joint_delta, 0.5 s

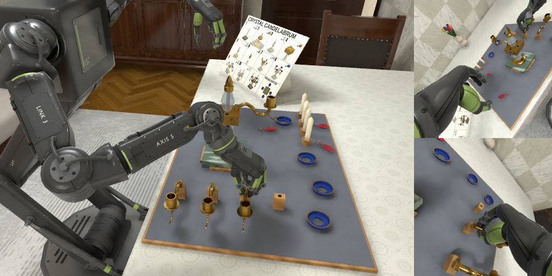R joints 45 41 -45 97 31 -77 37, 565 -252 75, 0 -10 -99, 100 0 0, 3, tips 16 38 124, 25 56 125, 10 55 125, -10 41 58, -21 41 52. L joints 141 64 -123 130 91 -58 41, 402 198 298, 0 0 -100, -91 42 0, 47, tips 15 -16 124, 24 -77 126, 6 -78 125, -10 -40 66, -21 -39 60. Torso joints 394. Base. Camera 549 -860 616, -11 83 -54, 99 14 1

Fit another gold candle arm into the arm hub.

R506500502503505492497497t505529486i496485494m495484491r499501499l500500500 L500500500500500500500501t500500500i500500500m499500500r500500500l500500500
